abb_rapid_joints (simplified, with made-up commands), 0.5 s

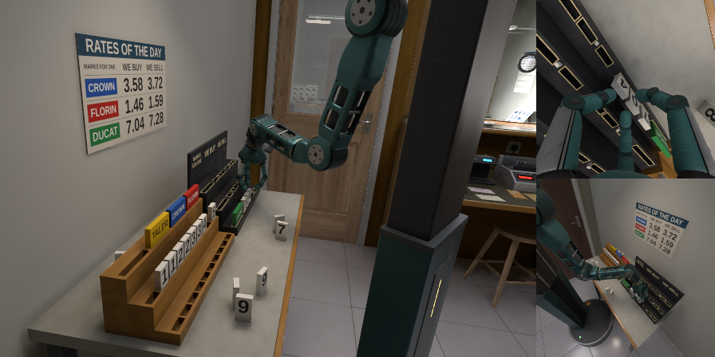R joints 4 8 95 -17 -64 -153, 502 -58 95, 6 -1 -100, -88 47 -5, 34, tips 0 -25 153, 22 13 152, -22 13 153. Torso joints 843. Base. Camera -324 753 503, 64 -70 -31, -72 -69 7
MoveAbsJ [3.8,8.5,94.8,-17.2,-63.7,-153.3], v10, fine, tool0;
g_MoveTo 34.1;
Set_thumb [0.0,-25.2,152.9];
Set_index [21.8,12.6,152.1];
Set_middle [-22.2,12.8,152.6];
Set_torso [843.5];
Set_base [0.0,0.0,0.0];

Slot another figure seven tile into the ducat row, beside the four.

MoveAbsJ [-10.9,-7.7,114.3,-35.8,-82.1,-124.3], v300, fine, tool0;
g_MoveTo 34.2;
Set_thumb [0.0,-25.1,153.0];
Set_index [21.9,13.2,152.3];
Set_middle [-21.9,12.9,152.6];
Set_base [-0.1,0.0,0.0];
